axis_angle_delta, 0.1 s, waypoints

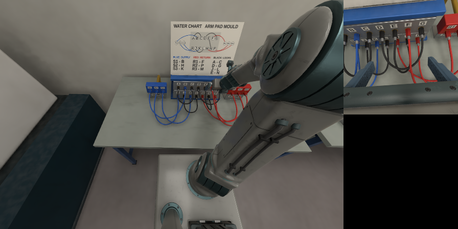R 509 -116 1066, 57 -1 -82, -3 -100 0, 110. Base. Head 0 55. Camera -4 150 1536, 57 0 -82, 0 -100 0

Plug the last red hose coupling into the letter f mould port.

done
